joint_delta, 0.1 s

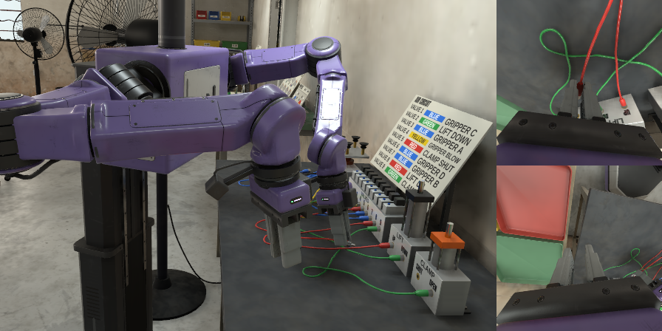R joints 143 91 41 122 -55 -100 18, 427 -360 213, 14 14 -98, -70 72 0, 23. L joints 106 16 54 105 -85 -60 92, 478 13 77, 28 -8 -96, 29 96 0, 11. Torso joints 829. Base. Camera 554 -974 541, -29 91 -30, 95 32 5

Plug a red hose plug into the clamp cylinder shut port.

R500500500500501499500500 L493489507480511489513489 B500500500
